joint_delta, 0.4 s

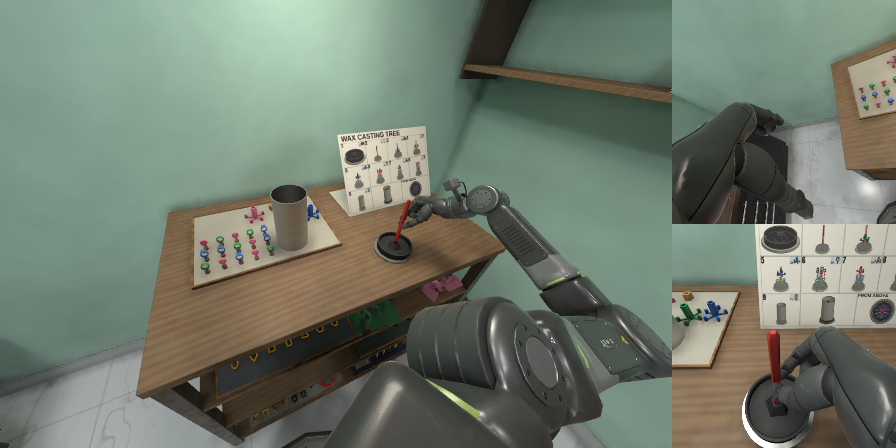R joints 126 134 -103 104 95 -59 19, 265 -613 112, 39 43 -81, 76 -65 1, 0, tips 15 37 124, 16 56 125, 7 45 62, -10 43 56, -22 42 50. L joints 139 20 -67 88 97 -116 71, 367 50 510, 0 1 -100, -100 0 0, 96, tips 15 12 123, 21 -106 124, 4 -106 125, -13 -107 122, -28 -104 102. Torso joints 251. Head -49 37. Camera 95 -68 531, 48 -60 -64, -75 -66 6

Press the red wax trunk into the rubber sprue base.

R506505474491500517481500t502512496i502487495m500500500r500500500l500500500
